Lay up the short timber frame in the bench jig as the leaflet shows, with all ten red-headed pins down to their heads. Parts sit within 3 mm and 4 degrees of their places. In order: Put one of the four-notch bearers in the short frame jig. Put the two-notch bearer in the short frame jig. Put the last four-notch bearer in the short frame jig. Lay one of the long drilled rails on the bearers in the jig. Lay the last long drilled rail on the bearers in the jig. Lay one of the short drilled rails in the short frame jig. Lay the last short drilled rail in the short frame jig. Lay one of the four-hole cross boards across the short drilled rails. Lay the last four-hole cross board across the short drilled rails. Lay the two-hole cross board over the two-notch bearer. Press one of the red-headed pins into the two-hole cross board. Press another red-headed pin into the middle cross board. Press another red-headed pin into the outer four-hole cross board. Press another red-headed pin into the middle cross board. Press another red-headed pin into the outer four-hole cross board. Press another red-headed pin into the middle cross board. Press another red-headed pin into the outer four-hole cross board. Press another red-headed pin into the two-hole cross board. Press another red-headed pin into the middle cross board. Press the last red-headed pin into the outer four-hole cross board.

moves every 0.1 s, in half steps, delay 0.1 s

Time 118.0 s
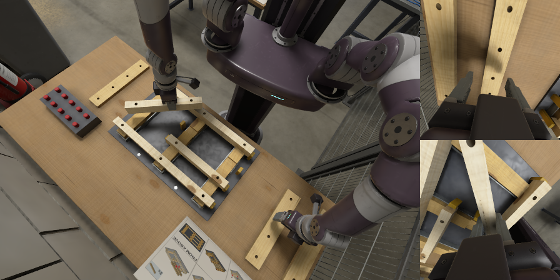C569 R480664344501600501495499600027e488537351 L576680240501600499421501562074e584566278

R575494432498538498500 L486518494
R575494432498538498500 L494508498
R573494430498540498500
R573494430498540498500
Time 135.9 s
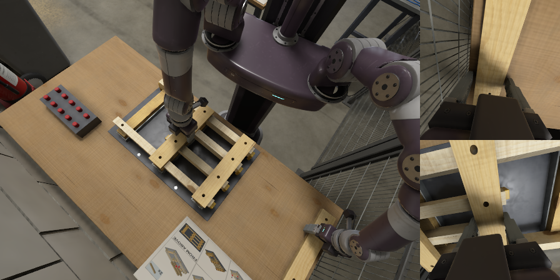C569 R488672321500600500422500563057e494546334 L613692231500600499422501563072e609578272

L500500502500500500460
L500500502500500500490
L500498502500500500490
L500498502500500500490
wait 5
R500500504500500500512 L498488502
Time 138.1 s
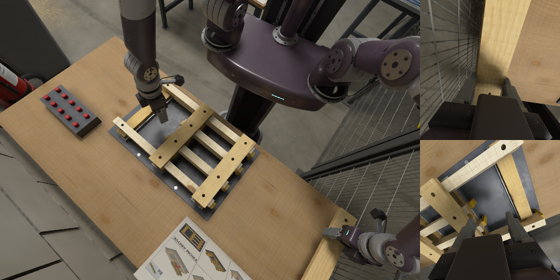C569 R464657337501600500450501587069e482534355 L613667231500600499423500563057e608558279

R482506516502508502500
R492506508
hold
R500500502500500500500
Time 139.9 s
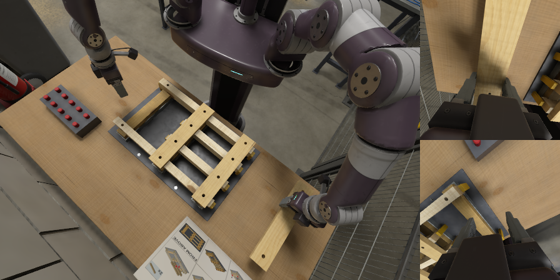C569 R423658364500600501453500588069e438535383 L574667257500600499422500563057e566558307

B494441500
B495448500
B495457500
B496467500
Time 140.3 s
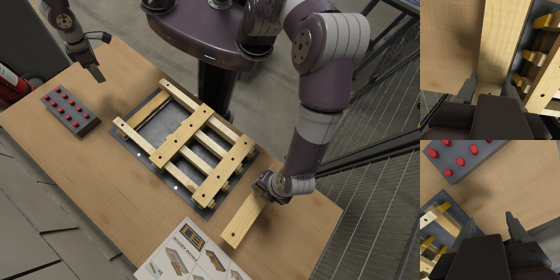C569 R402658377501600500453500588069e419535395 L553666271500600499422501563057e547558319

B498478500
hold
hold
hold
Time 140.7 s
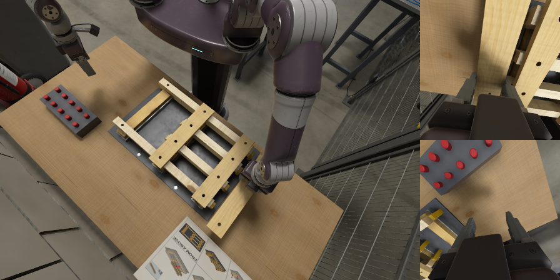C569 R395658382501600500453500588069e414535398 L547666275500600499422501563057e543558322

hold
hold
hold
hold
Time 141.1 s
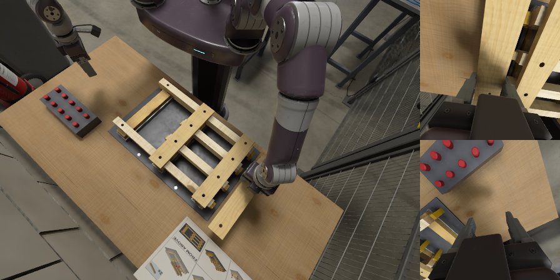C569 R396658381500600501453500588069e414535398 L548667274500600499422500563057e543558322

hold
hold
R492502498500506500500 L492490512
R480504492500512500500 L477484525
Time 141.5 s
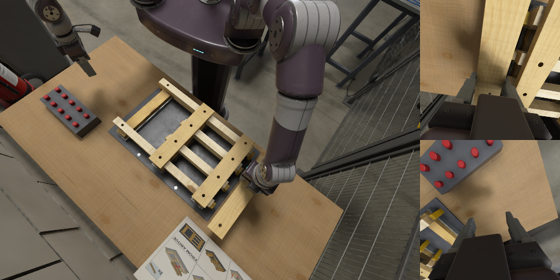C569 R396658381500600501453500588069e414536398 L547667274500600499422500563057e542557323

R460510485500520500500 L453484545
R446514479500528500500 L435488563
R437516473500534500500 L424492574
R435518471498536500462 L422494578
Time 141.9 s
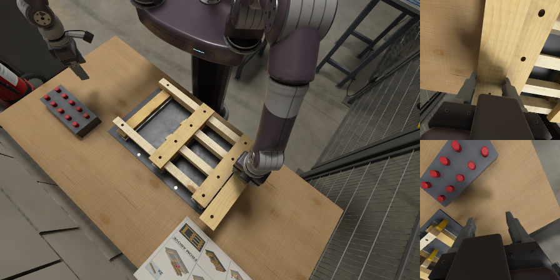C569 R389660378501600501466499594069e410539396 L539665282500600499422501563057e538552326

R435518471498536502500 L422498580
R435516471500536502500 L422498580
R435516469500536502500 L422498578502498502500
R433518469498536502500 L422498578
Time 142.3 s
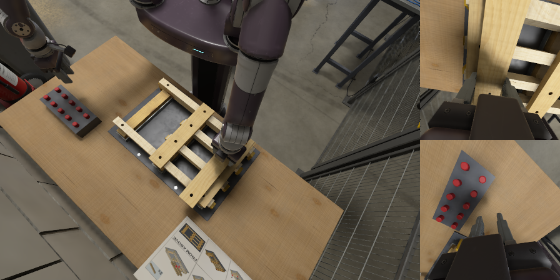C569 R375664371501600501491499600031e403547393 L522664298501600499422501563057e527546333

R433518471498536502500 L420498578
R435518471498536500500 L420498578500500502500
R439518471500534500500 L422498578
R443518473500532502500 L424498580
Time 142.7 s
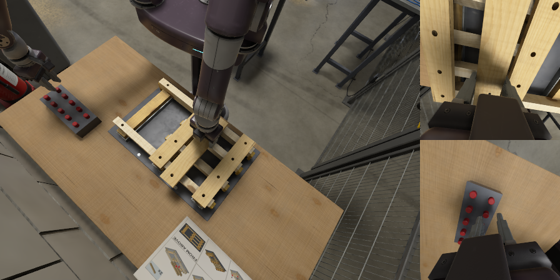C569 R359669364502600501521499598031e394560390 L503664316501600498422501562057e513542343

R451518477498528502500 L422498578
R462518483498522502500 L422498578
R478516488500514502500 L422498578
R488512494500508502500 L422498578
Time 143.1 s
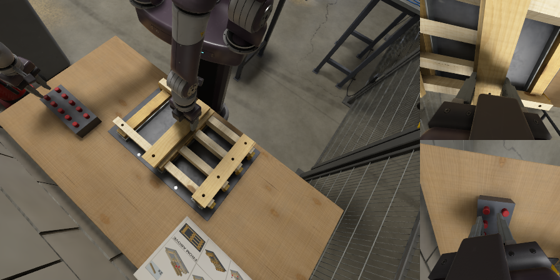C569 R350673360502600501538499593031e391568389 L488664330500600498422501562057e504541351

L422500578502498504500
R502500500 L424500578
L426500576
R502498500 L427500570
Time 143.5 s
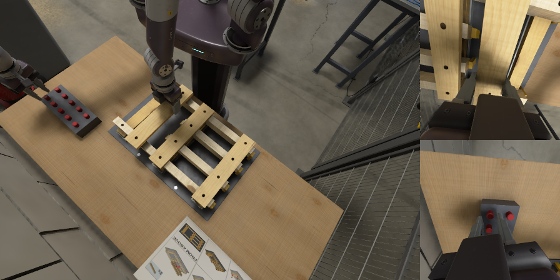C569 R349675359501600501541499591031e390570389 L469664349500600499421500561057e491542364

L439506559
L453510547
L471512531
L486510516
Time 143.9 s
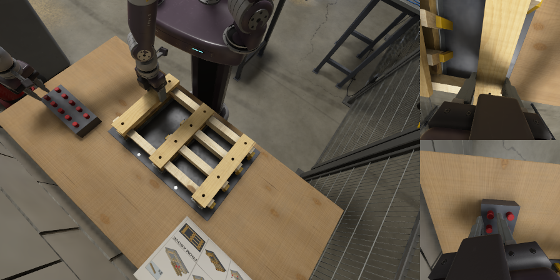C569 R348675359501600501541499591031e390571388 L458666359499600499421500562057e485545370

L496506506
hold
hold
hold
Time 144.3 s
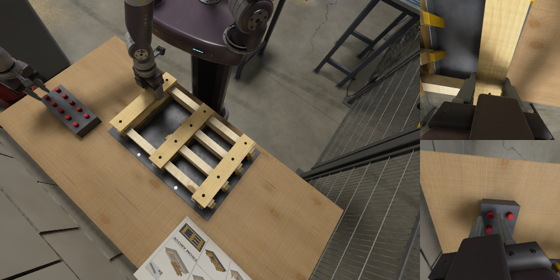C569 R349675359501600501541499591031e390570388 L456667361499600500421499562057e484546371

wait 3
R506496500 L504500500
hold
R504496500 L504498500
hold
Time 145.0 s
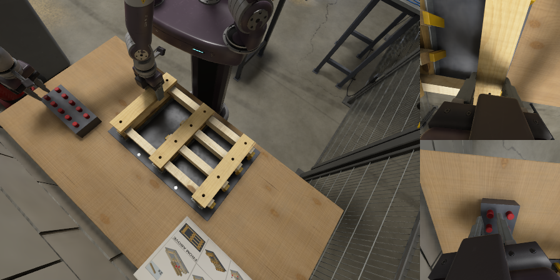C569 R349675359501600501541499591031e390570388 L456668361499600500421499562057e484546371

hold
L500504502
L498508502
L498510500500502500500
L502510500500504500500
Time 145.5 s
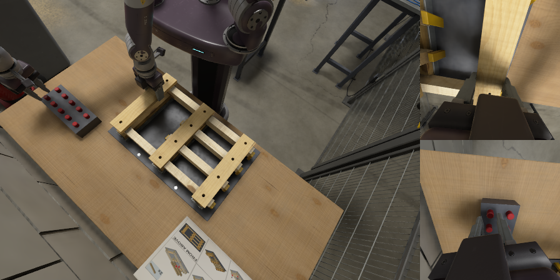C569 R349675359501600501541499591031e390570388 L456669361499600500421499561057e483547371

L504510500
L504506500
L502502500
hold
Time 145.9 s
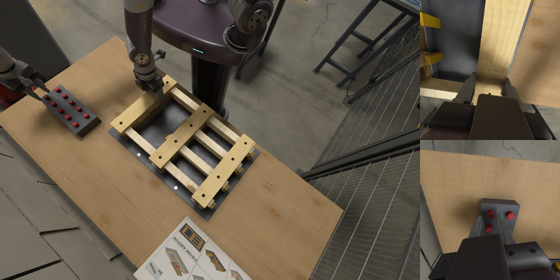C569 R349675359501600501541499591031e390570388 L456671361499600500422499563057e482549370

hold
hold
R502506502
R500516504
R500524504
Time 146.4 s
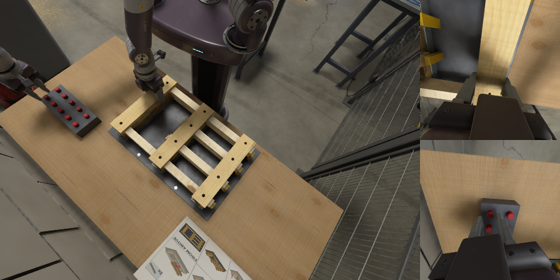C569 R349676359501600501541499591031e390571388 L456671361499600500422499563057e482549370

R502526502
R504522502
R502512500
hold
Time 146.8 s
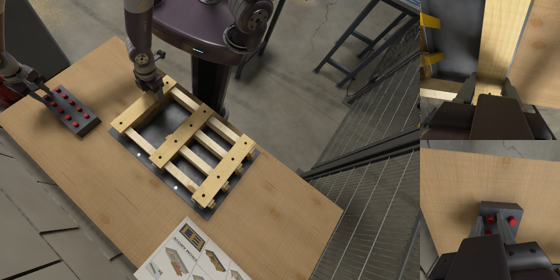C569 R349681359501600501541499591031e389575388 L456671361499600500422499563057e482549370

hold
R504498502500500502469
hold
hold
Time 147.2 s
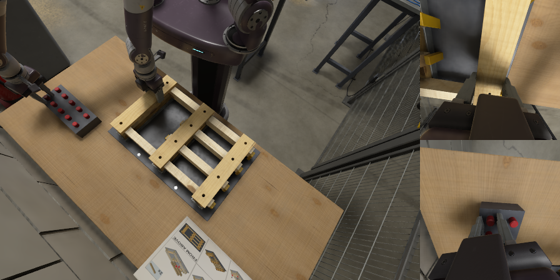C569 R349682359501600501541499591026e389575388 L456671361499600500422499563057e482549370

R502498500
hold
hold
R502482502 L502498502500500500512
R504460502 L502496502
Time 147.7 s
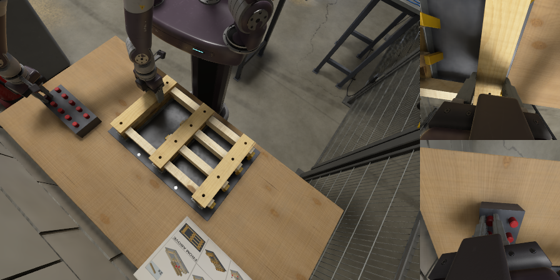C569 R349682359500600501541499591017e389575388 L456671361499600500422499563057e481549370

R504428502 L504484500
R510404502 L506472498
R532398505 L520466486
R556406509500500498500 L535466471
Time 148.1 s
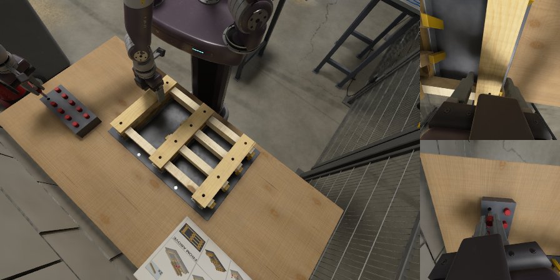C569 R351664360500600500541500591017e394560390 L457667360499600500422499563069e485545370

R582432512 L557472451
R602458514 L573482434
R612478516 L580488424
R614488518 L582490424
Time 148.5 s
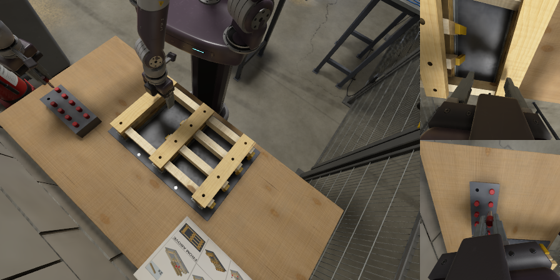C569 R367654362500600500541500591017e403547392 L468663349499600500422499563069e492542365

R616492517 L582492426
R616492517 L585492430
R616492517 L591492436
R614492518 L597492442
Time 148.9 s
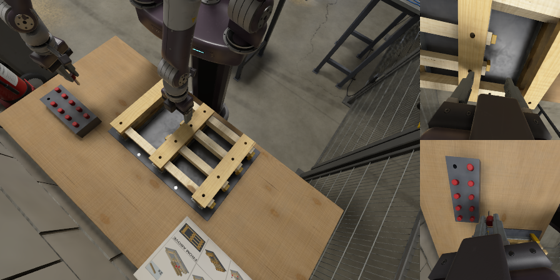C569 R394653366500600500541500591017e418536393 L488661332498600500422498563069e506539353

R614492518 L601490450
R616494519 L605490460
R616494517 L607490474
R614492518 L610492486
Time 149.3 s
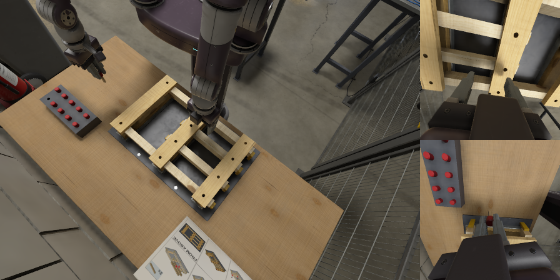C569 R417651369499600500541500591017e432530394 L510659323498600500422499563069e520537348

R614492520 L612492496
R614494520 L612490506
R614494518500500498500 L610490518
R612494518 L607492526
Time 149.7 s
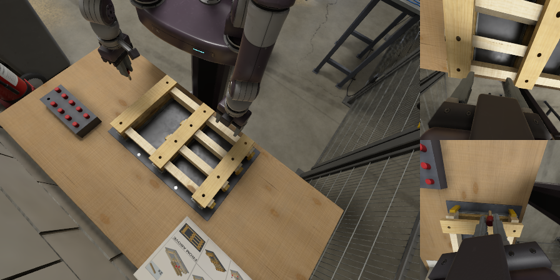C569 R438650372499600501541500591017e442527396 L530657323498600500422499563069e531535348

R610494518 L607492532
R604496518 L605492536
R590500516 L601492538
R572504512 L597494536
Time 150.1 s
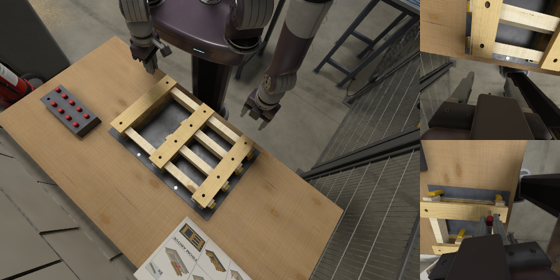C569 R460649375498600500541500591017e456526398 L552656329499600499422500563069e545533352

R546510509 L581500530
R524512505 L563506525
R508508502 L540508515
L522510510
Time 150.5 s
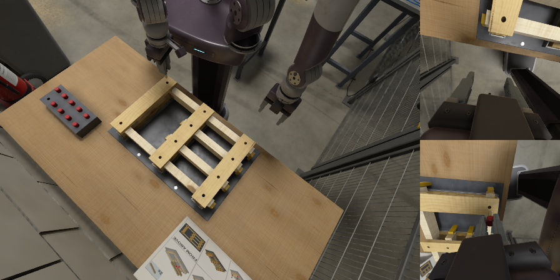C569 R468651376499600501541500591017e462527397 L568656335499600499422500563069e556533356

hold
L502502502
hold
L500498502
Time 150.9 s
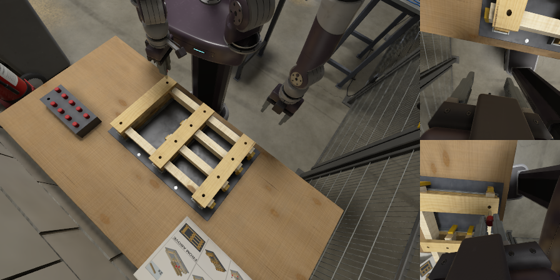C569 R468651376500600501541500591017e463527397 L570658335500600499422500563069e558534355

hold
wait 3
R498500502 L496498502
R496500502 L494498502
R494500502
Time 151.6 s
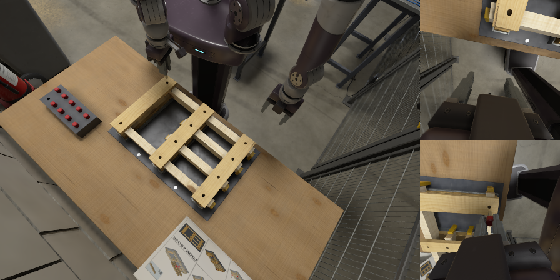C569 R469652376499600501541500591017e463527396 L570658335500600500422500563069e558534355

hold
hold
hold
R498514502e504512490
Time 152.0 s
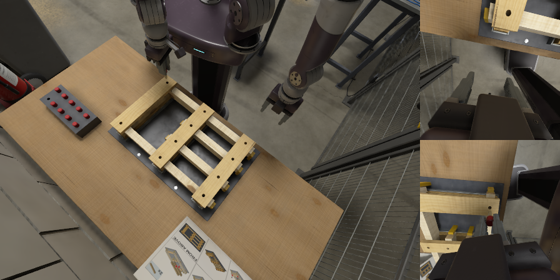C569 R468652376500600501541500591017e462528396 L570657335500600500422500563069e557534355

R498530502e505522476 Le502498494
R498534500e507526470
R498530500e507522472
R498530502e507526474
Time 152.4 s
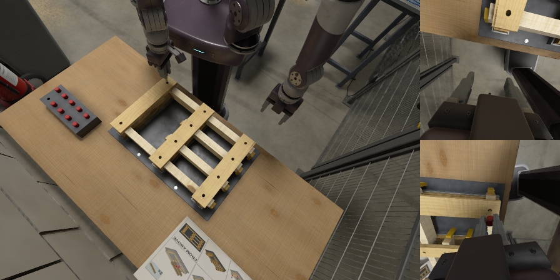C569 R468658376499600501541499591017e464533391 L570658335500600499422501563069e558534355

R498532502
R500532502
R498532502e509528464
R498528502e509524468
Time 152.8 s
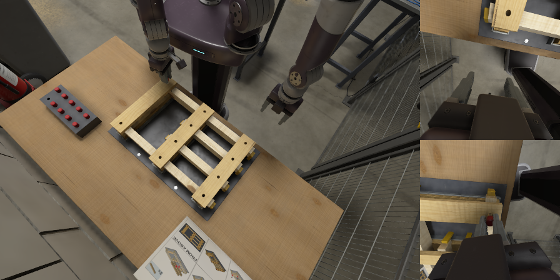C569 R468665376500600501541500591017e465537386 L570657336500600499422501563069e558534355

R498520502e505518476
R498510502e502510490
Re500502498
hold
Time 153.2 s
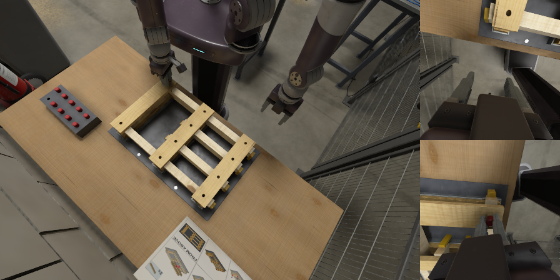C569 R468668376500600501541499591017e466541381 L570658336500600499422500563069e558534354

hold
R498502502500500500515
R498498502
R498486502
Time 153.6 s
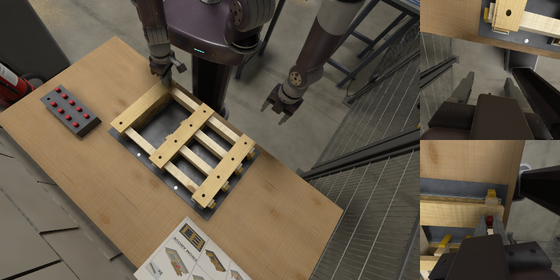C569 R468668376500600501541499591030e466541381 L570658335500600499422500563069e558534354

R496472502
R484466502
R464468501
R434478499e444482523 Le500500498
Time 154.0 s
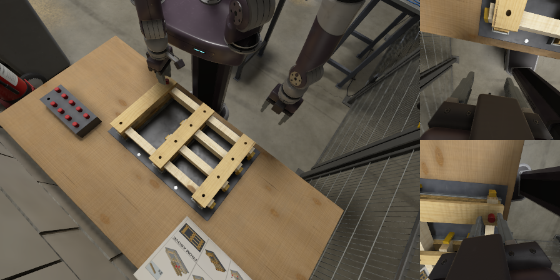C569 R464662376500600501541500591032e462535386 L570658336500600500422500563069e558534354

R408488494e426492520 Le500500496
R392494494
R388498494
R388500494
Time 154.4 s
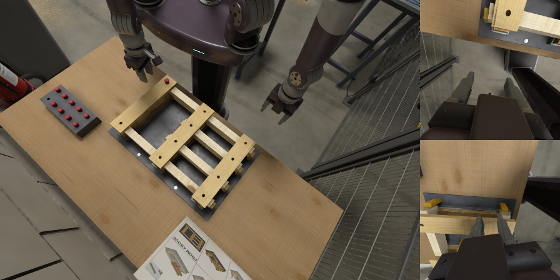C569 R447660375501600501541499591032e450534388 L570657336500600500422500563069e558534354

R388500494
R388500494
R386502496
R386502496
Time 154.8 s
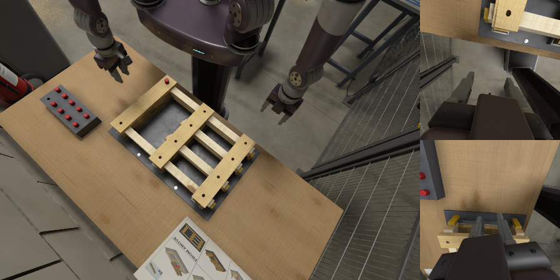C569 R425661373502600501541499591032e433535390 L570658335500600500422500563069e558534354

R386500494
R388500494
R388500494
R388500494
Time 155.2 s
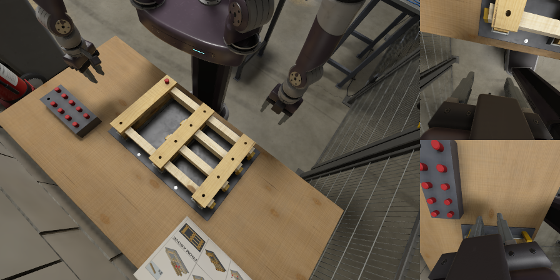C569 R401661372502600500541499591032e420539392 L570657335500600500422500563069e558534354

R388500494
R390502494
R390504496
R390512496
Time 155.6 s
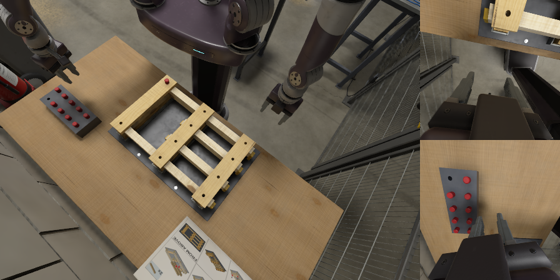C569 R379661370502600501541499591032e408544394 L570657335500600500422500563069e558534354

R396526494
R416550496
R438568497
R466572501
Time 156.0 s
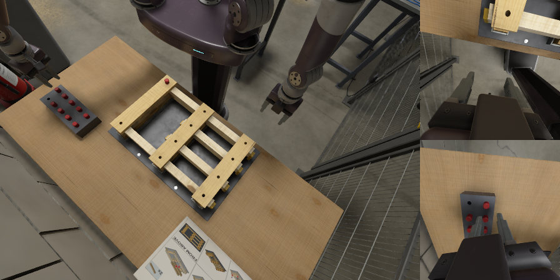C569 R359669369502600501541499591032e396556394 L570657335500600499422501563069e558534354

R488562500
R498544502
R502528502
R502512500
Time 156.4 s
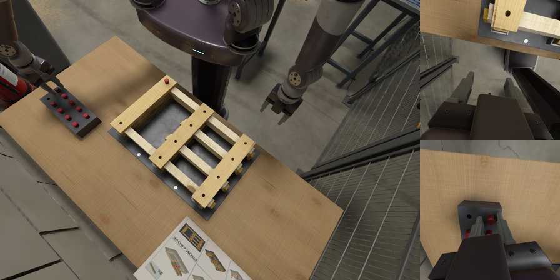C569 R356681369501600501541499591032e391568392 L570657336500600499422501563069e558534354

R500504500
hold
R500498502500500500469
R502498502
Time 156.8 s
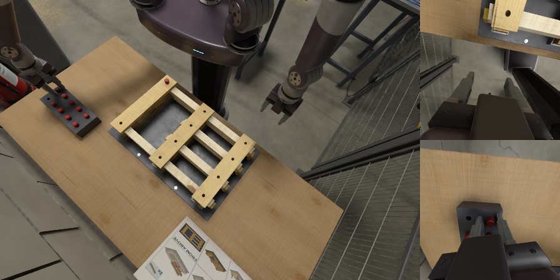C569 R356682369501600501541499591032e391569392 L570657335500600500422501563069e558534354

hold
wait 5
R502500502
R504500502
hold
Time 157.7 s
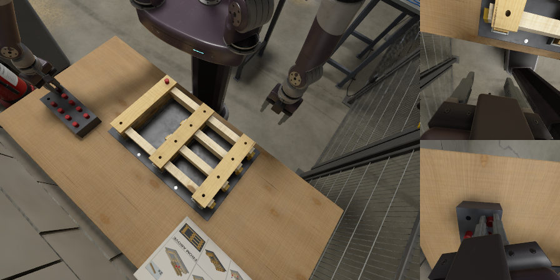C569 R356682369501600501541499591017e391569392 L570657335500600500422501563069e558534354

hold
R502484502
R502462502
R504430500
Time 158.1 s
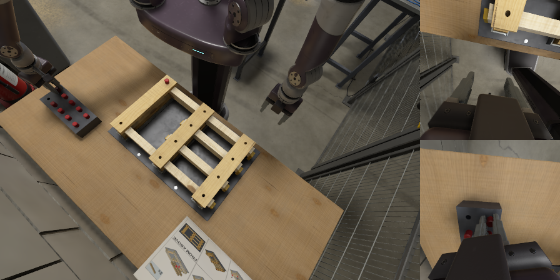C569 R356680369501600501541499591017e391568392 L569657335500600500422501563069e558534354

R508408500
R528400497
R550408493
R576432488
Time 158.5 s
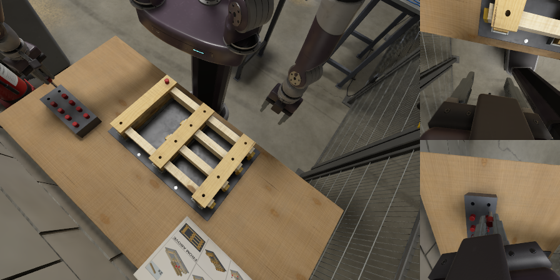C569 R360662368500600500541500591017e397555395 L570657336500600500422501563069e558534354

R598458486
R608480486
R610490486
R612494486
